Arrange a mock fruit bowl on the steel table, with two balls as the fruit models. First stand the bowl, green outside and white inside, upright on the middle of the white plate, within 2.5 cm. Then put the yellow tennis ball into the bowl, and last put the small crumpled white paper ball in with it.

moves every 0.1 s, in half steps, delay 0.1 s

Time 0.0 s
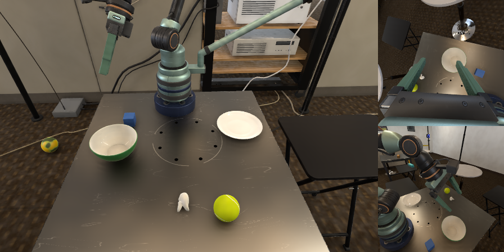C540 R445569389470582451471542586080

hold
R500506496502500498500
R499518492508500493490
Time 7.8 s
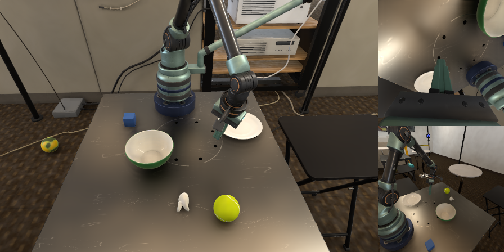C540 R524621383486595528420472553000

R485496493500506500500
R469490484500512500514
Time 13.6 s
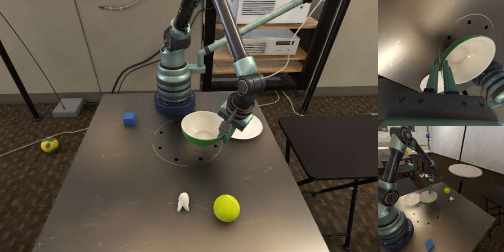C540 R530621382485595526421473554010

R579498565502464502500
R577498567502466502500
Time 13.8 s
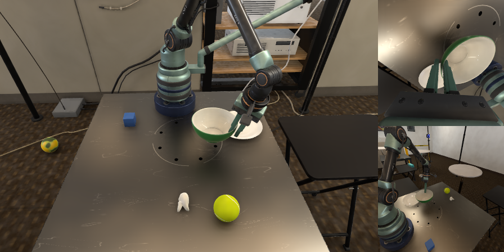C540 R540621389481595524414473543010

R575500571500464500500
R571500573500464500500
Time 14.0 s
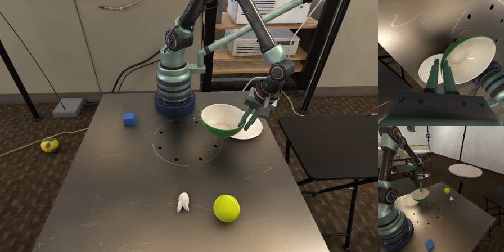C540 R548621397478595522409472531010

R565502574502466502500
R559504572502468502500
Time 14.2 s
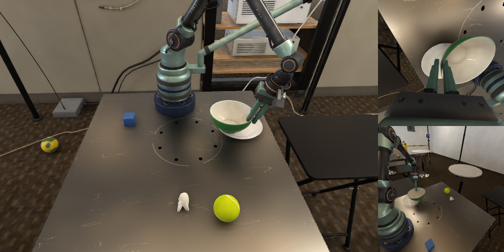C540 R557621405476595518406473518010

R544504555500476500500
R525502536500484500500
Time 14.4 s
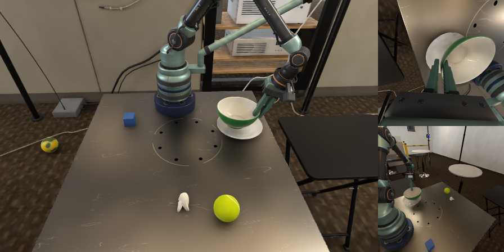C540 R563621414473595515404472507010

R511500517502492502500
hold
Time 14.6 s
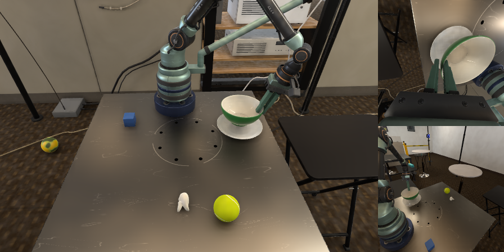C540 R566622418473595513404473500010

hold
hold
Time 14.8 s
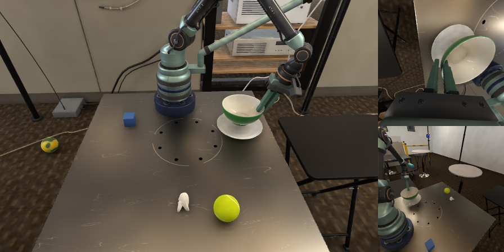C540 R567622419472595513404472499010

R500498502500500502500
hold
hold
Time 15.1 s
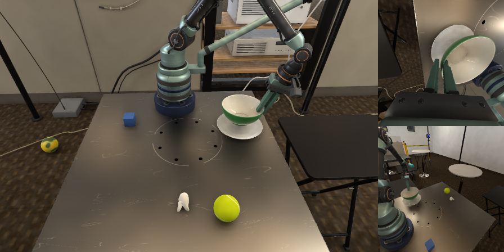C540 R567622418472595514404472499010

R502498504
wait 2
R500498504
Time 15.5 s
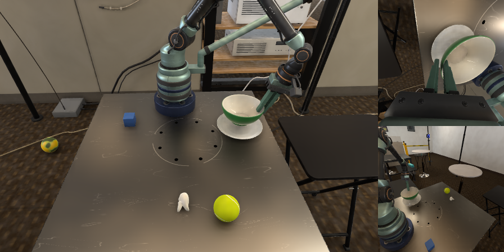C540 R567622419472595513404472499010

hold
R502504502
R502512502
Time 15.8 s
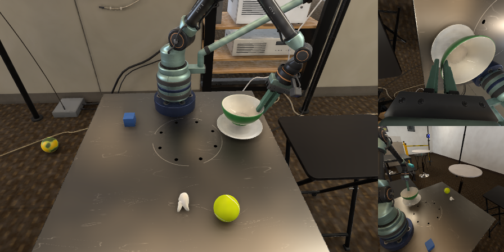C540 R567622419472595513404472499010

R502520502
R502526502
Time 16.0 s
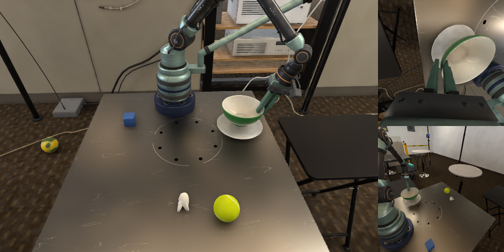C540 R567623419472595513404472499010

R504528502
R504524502
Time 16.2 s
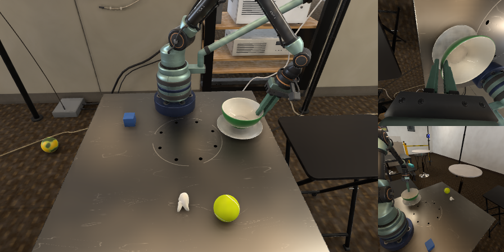C540 R567626419472595513404472499010

R502516502
hold
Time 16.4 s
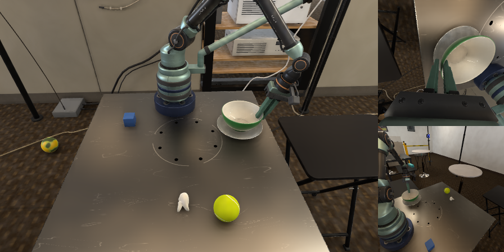C540 R567629419472595513404472499010

hold
hold
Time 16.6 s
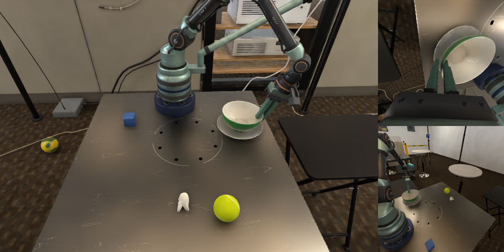C540 R568630419471595514404471499010

hold
R500498500500500502500
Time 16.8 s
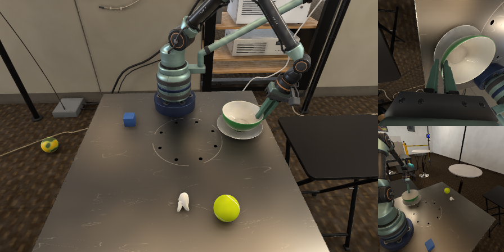C540 R568630419471595514404471499010

hold
hold
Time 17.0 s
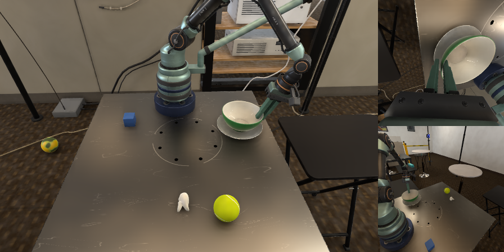C540 R568630419471595514404471499010

hold
hold
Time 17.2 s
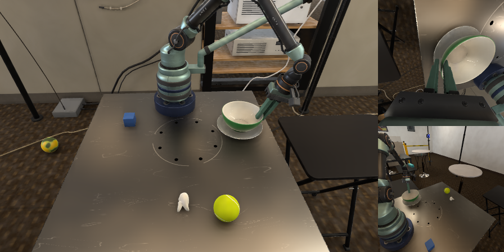C540 R567630419471595514404471499010

hold
R500500502500500500526
hold
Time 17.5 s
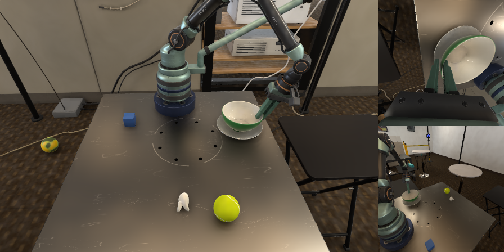C540 R568630419471595514404471499010

hold
R502500504
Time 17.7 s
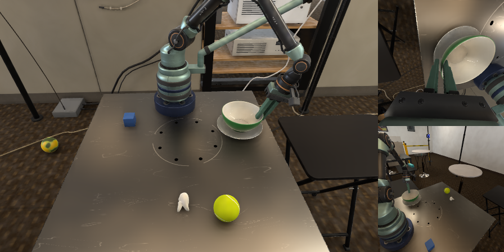C540 R567629418471595514404471499019

hold
hold
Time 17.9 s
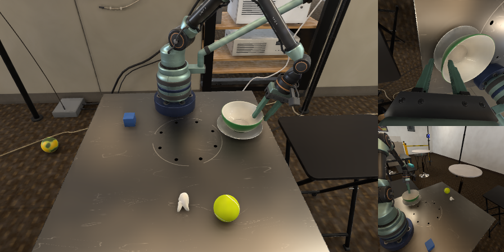C540 R568629419471595514404471499036

hold
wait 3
R500500498498500498500
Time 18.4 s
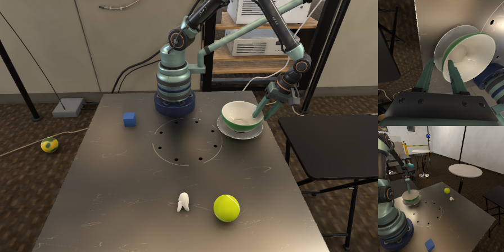C540 R568629419471595514404471499036

hold
R500500498500500498500
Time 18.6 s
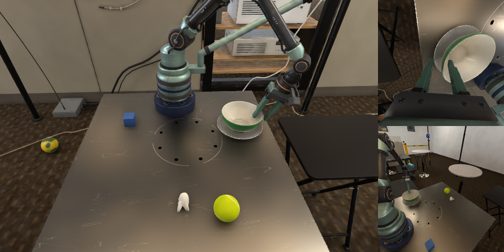C540 R568630419471595514404471499036

hold
hold
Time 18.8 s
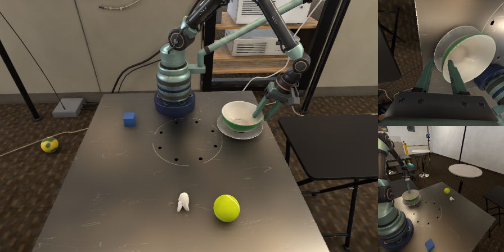C540 R568629419472595513404472499036

R502488498
R504470496
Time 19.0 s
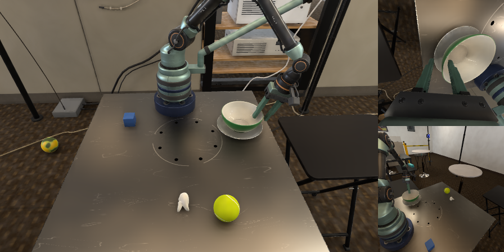C540 R568629419472595513404472499036

R507442489500500498500
R504422478498502494505
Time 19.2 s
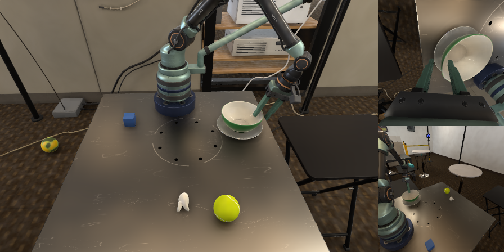C540 R568626418472595513404472499036

R489422459497502486500
R474438440495500480515
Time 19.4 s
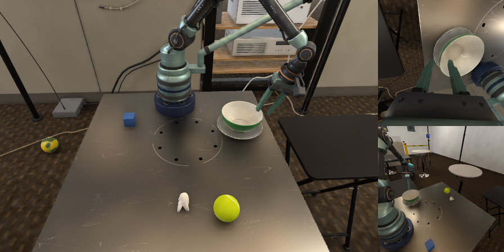C540 R569618416475596513403474500038

R463466424490502475500
R454490417484502471512
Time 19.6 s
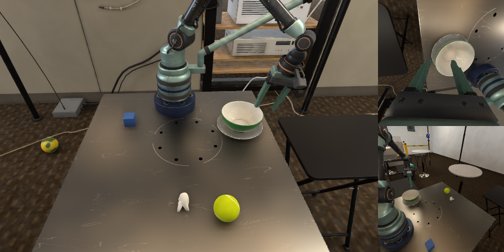C540 R566611409482598511402482500053

R452504413480500471500
R452510411478500475510
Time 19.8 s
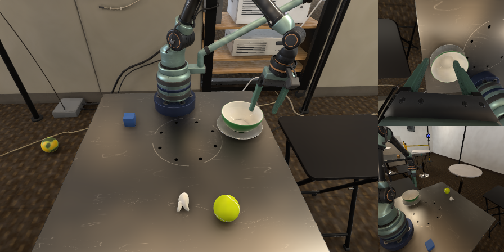C540 R561609400493600505400493502065

R450514409476498478500
R448514407473498480500
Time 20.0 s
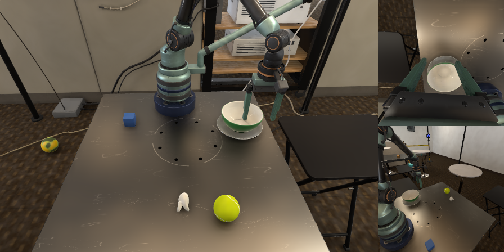C540 R555610390503600497400503502075

R447514403471498482500
R445514401469498486505
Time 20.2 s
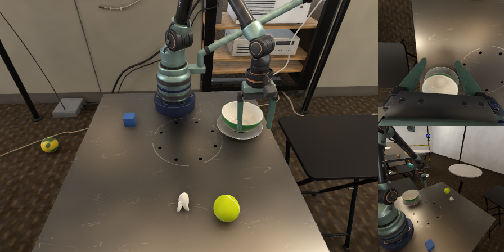C540 R550611380510599487401511501075

R441514402465496490500
R441514402463496492500
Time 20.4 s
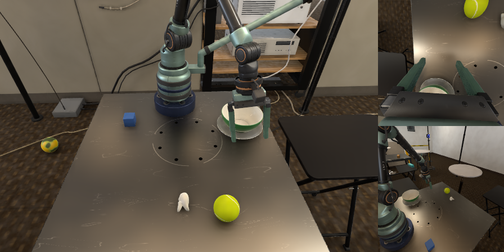C540 R545613369516596476401516499080

R441516402464496496500
R439518404464496500500
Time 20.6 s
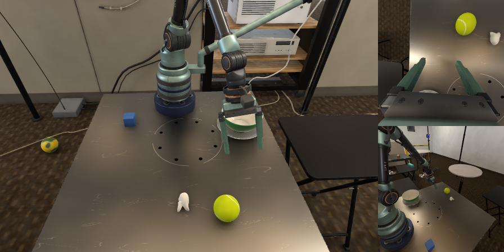C540 R539614359519591464402519495080

R442520410464496502500
R448520417466496504500
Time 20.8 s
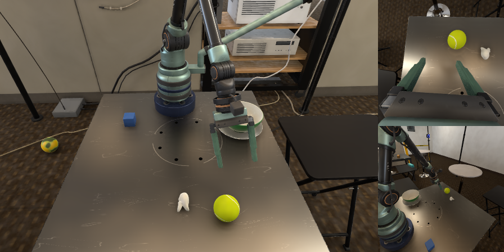C540 R533616349520586453402518491080

R460518437474496504500
R471512460484498503500
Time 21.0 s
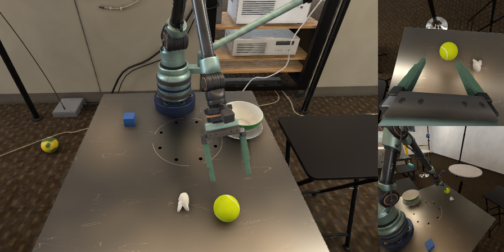C540 R527618340520579443402515487080

R485506481492500503500
R493502492
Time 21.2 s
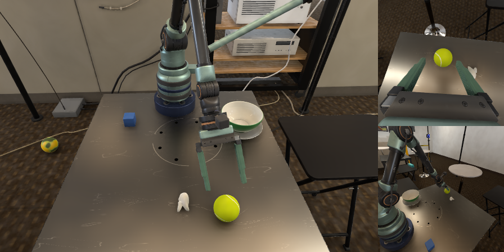C540 R524619335519576438402513486080

hold
hold
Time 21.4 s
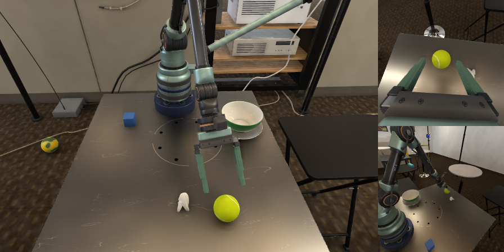C540 R524619334519575437402513486080

R500512496
R499522490
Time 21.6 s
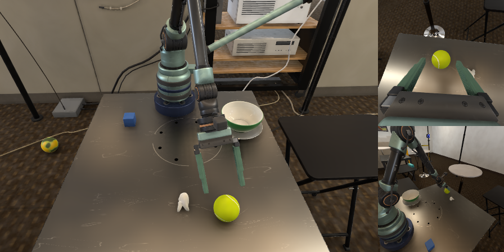C540 R524619334519575437402513486080

R501532482
R504542476
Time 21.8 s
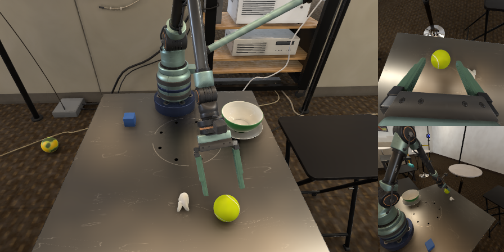C540 R524622333519575437402513486080

R506546474
R508544475500500500492
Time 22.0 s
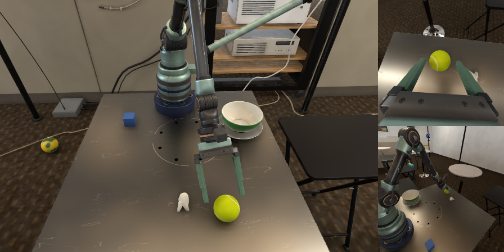C540 R524626331519575437402512486080

R507536481
R505526488
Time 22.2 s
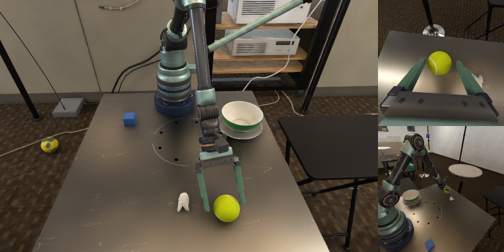C540 R525631328519575437402512486080

R504514494
hold
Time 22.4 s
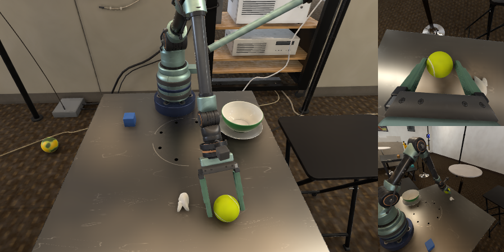C540 R525634326519575437402512486072

hold
hold
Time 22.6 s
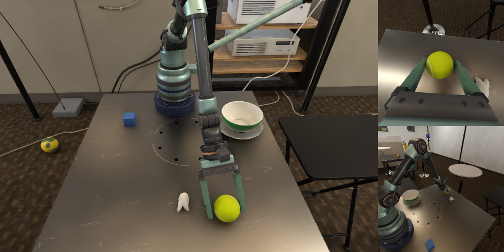C540 R526635326519575437402513486072

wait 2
R502500504500500500497
R504500506
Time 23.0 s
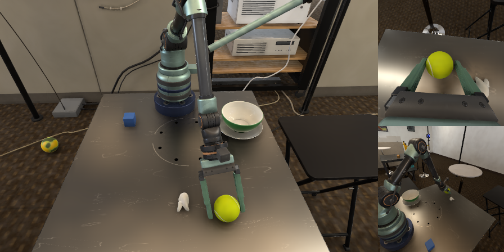C540 R526635326519575437402513486072

hold
R500500502500500500497
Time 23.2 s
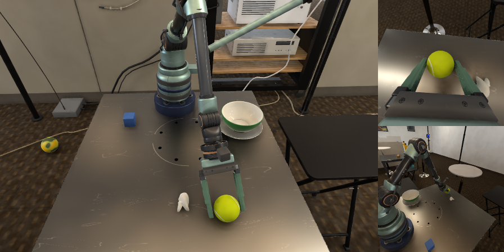C540 R526635327519575437402513486069

R500500502
R500500502500500500497
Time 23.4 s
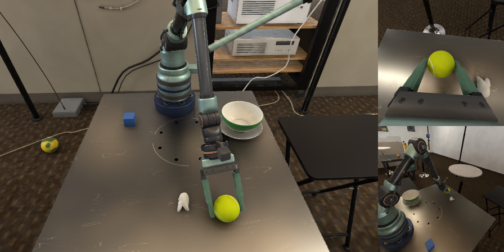C540 R526635327519575437402513486066

hold
hold
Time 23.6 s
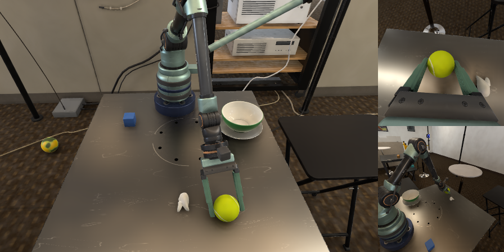C540 R526635327519575437402513486065

R500484502500498500497
R503468510502498502500
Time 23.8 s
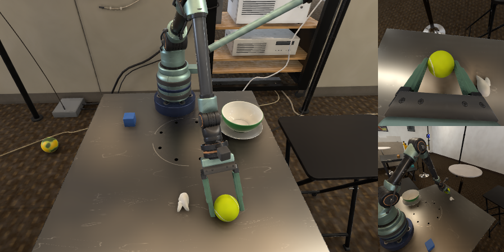C540 R526635327519575437402513486064

R511460541506494502500
R519460573512492503497
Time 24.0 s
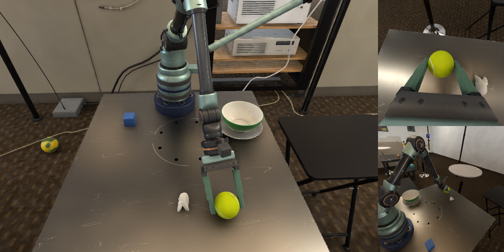C540 R527632328519576438402512485062

R524466593516488505500
R529472604519486507500
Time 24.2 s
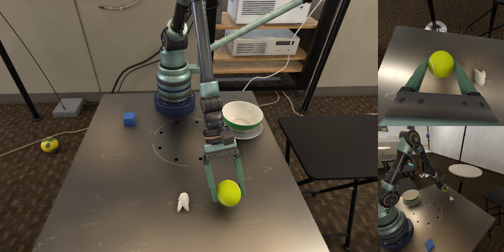C540 R528627336520578441402512482061

R529474608521484509497
R529474606519482509500
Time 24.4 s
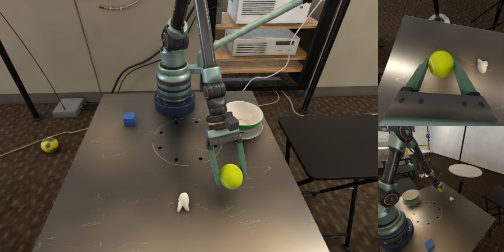C540 R531624347521583448403511478060

R529472606519480509500
R529470606519480509497
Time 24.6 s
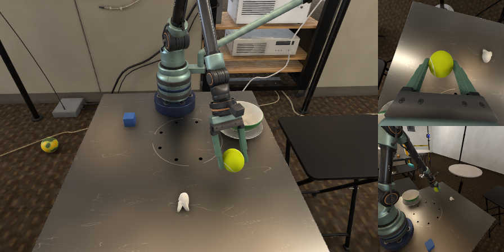C540 R534621358521587455404509472059

R529470608519478511500
R530472610519476511500
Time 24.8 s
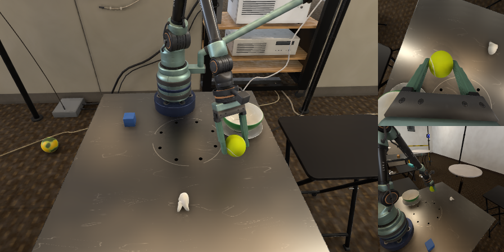C540 R537618370521590462406508466058

R530474610517474511497
R532476610517472513500
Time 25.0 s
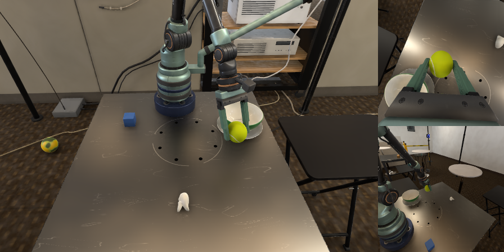C540 R539614381521593470409506458057

R531480608517470513500
R529488606515468513500
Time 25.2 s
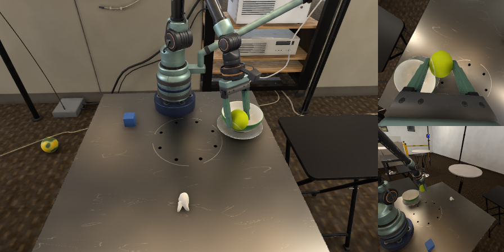C540 R542612393519596478414505449056

R527504602513468513497
R524518593511470513500
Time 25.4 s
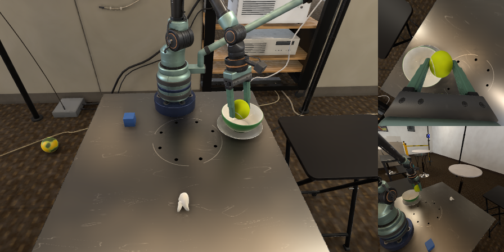C540 R544610404516597485420504439056

R519524569509478509500
R513524545505486508500
